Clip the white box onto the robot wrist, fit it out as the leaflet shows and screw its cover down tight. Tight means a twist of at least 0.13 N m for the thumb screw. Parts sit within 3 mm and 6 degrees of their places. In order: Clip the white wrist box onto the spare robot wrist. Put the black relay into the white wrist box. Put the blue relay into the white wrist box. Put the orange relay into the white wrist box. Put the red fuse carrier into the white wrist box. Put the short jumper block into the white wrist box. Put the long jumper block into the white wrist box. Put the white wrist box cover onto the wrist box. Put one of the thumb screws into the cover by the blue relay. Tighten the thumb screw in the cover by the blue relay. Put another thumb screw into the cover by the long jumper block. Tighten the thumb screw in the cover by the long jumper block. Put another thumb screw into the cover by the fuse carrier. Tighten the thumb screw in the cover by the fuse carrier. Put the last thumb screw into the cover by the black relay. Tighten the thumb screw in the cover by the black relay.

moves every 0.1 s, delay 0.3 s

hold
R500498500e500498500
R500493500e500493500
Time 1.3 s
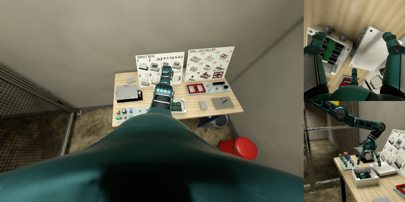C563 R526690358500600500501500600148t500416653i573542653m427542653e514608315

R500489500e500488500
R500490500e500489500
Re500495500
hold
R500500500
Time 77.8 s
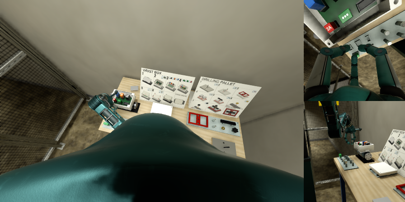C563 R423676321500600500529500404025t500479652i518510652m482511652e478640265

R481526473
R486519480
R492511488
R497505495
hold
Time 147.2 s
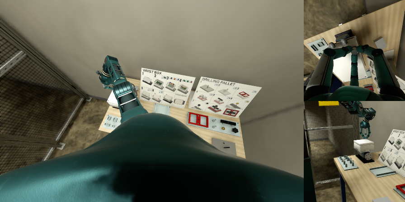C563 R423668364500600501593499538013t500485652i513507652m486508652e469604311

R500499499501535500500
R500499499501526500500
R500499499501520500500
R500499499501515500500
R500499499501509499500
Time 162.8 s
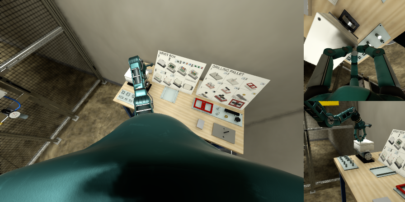C563 R478666386500600500482500402015t500485651i514508651m486508652e489620305

R499500499500546500500i489496495
R499500499500558499500t500511495i487495494m511494495
R499500499500560499500t500512494i485494493m513493493
R499500499502559501500t500514493i484493491m514492492
R499500499504557502500i484493491
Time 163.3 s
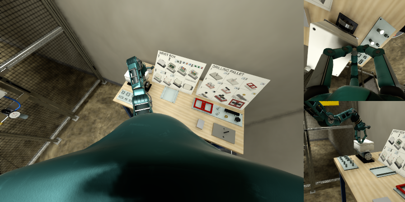C563 R478668386499600500452500412015t500485651i513508651m486508652e486618307

R499500498508557504500i484493491
R499500497511559507500i484493491
R499500498512560510500i485494492
R499500498510560512500i485494492m514491492
R499499499507559514500i485494492m515491491
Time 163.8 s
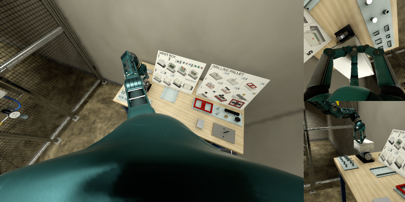C563 R478668386498600507400498496014t500485651i513508651m486508652e480599319

R500499500504559516500i485494492
R500499500501558517500t499512494i484494492
R500499501499558517500i484493491
R500499501496558517500i483493490
R500500502495559516500i482493490
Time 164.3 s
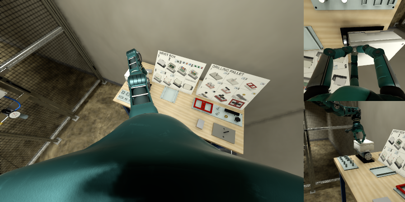C563 R478668386496596526450475583014t500486651i513508651m486508653e485597322

R501500502492559514500i482493490
R501500502490559512500i482493490
R501500503487559509500i482493489m514492492
R501500503486560506500i482493489
R501500502488557504500i482493490m513492493
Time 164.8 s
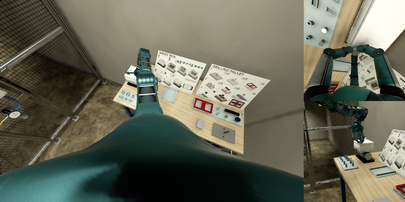C563 R478668386497597523552482584014t500486651i514508652m486508652e495597323

R501500501492554503500i483493490
R502500501496553501500i483493491
R502500500499556500500i483494491
R501500499500559500500i483494491
R501500499501561500500i483494491
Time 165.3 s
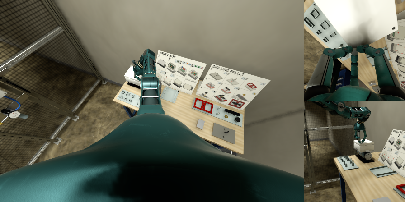C563 R478668386500600501600500500014t500485651i513508651m487508651e498603319

R501499499501550500500i483494491
R501499499502527499500i483494491
R500499499i483494491
R500499499501501499500i483494491
Ri483494491
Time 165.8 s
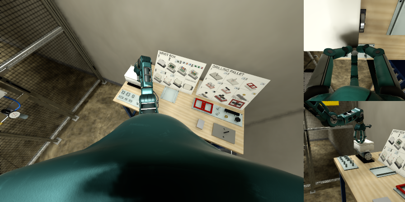C563 R478668386499600499555500417014t500485651i513508651m486508652e495619307

Ri483494491
Rt500507496i490496495m508496496
R500498499t500501500i499500500m501500500
R500498499500499500500t500499500i501500500m499500500
R500498499500498500500t500499500i501501500m499501500
R501499499500488500500t500498499i501501499m498501499
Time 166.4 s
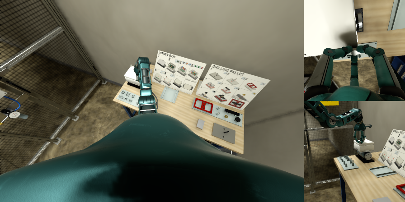C563 R478668386500600500549500413015t500485651i514508651m486508652e494620306

R501500499500466500500t500498499i502501499
R501500500500448500500t500497499i503502499m497502500
R500500501500441500500t500497499i502501500
R501499501501440500500t500498500
R501499500504440500500t500498501i501501501m498501501
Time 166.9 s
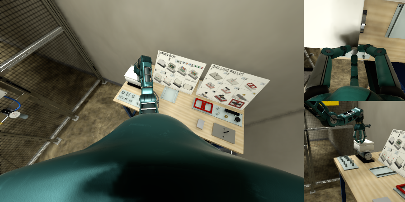C563 R478668386500600500574500433021t500481651i516509651m484509651e496619308

R500499499507440499500i502501501
R500499498511440498500t500499501m498501501
R499498498513440496500t500499501
R500498498513441493500
R499498498512441490500
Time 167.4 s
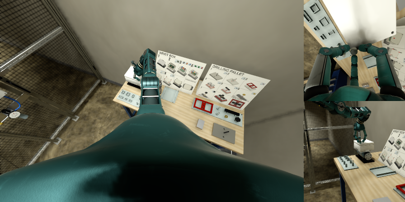C563 R478668386500600508595498532027t500478652i519511652m481511652e498601321

R499499499509441488500
R498499499507442486500
R499498500505442484500
R499500499502442483500
R500500501499442483500
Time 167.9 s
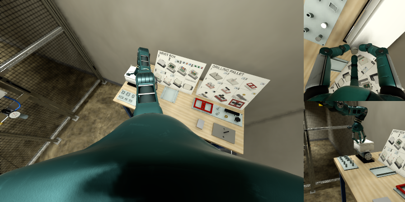C563 R478667386495596526518475595029t500477653i520511652m480511653e493596323

R500501501497442484500
R500501502495441486500
R499501502492441487500
R499500503489440489500
R499501502489442491500
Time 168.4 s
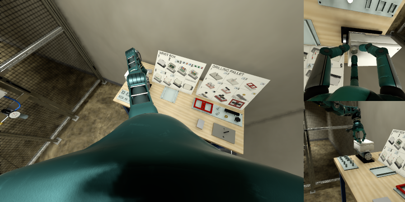C563 R478667386495598521422483561029t500477653i520511652m480511653e484596322

R499501502492447495500
R500501501495450497500
R501500500497448499500
R501501499499443499500
R501501499500440500500
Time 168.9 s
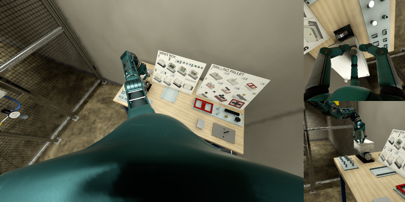C563 R478667386499600501406500467029t500477653i520511652m480511653e480602317

R501500500501442500500
R501499501501462500500
R501500501501484500500
hold
hold
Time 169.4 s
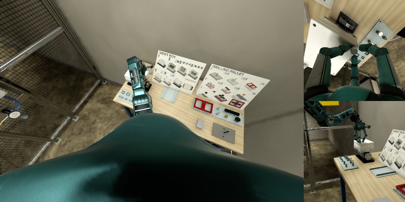C563 R478667386501600500476500403029t500477653i520511652m480511653e487619306

Rt500503500i499499501m502499500
Rt500505500i497498501m505497500
Rt500505500i496498500
Rt500505500i495497500m505497500
Rt500503500m502499500
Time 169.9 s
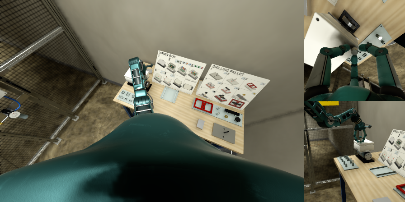C563 R478667386501600500481500402028t500478653i519511653m481511653e489620305

Rt500504498i495497497m505497497
Rt500507497i491495495m510494495
Rt500508496i490494494m511494494
R500499499500502500500t500508496m511494494
R500500499500521501500
R499500499499544501500
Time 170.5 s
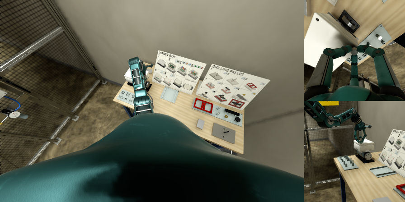C563 R478668386501600500481500402016t500484652i514508652m486508652e489620305

R499500499500558500500t500509495i490494494m512493493
R499500499500561499500t500510495i488493493m513492492
R499499499502561500500t500512494i487492492m515491491
R499499499505561502500
R500499498509560505500
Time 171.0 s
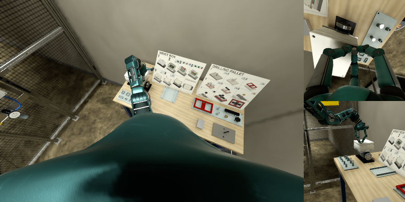C563 R478668386499600500436499423015t500484652i513508651m486508652e484615309

R500499497511560507500
R500499497511560510500
R500499498509560512500
R500499498507559514500t500507497i493496497m511493494
R500499499504559515500t500508497i491495496m513492493
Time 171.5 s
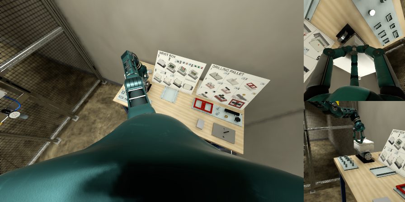C563 R478668386497599513402495519014t500485651i513507651m486508652e480599319

R500499499501558516500t500509496i489494494m515491491
R500499500499558517500t500510495i487492492m517490489
R500499501496558516500
R500500501494558515500t500509496
R500500501492559513500i486492492m516490490
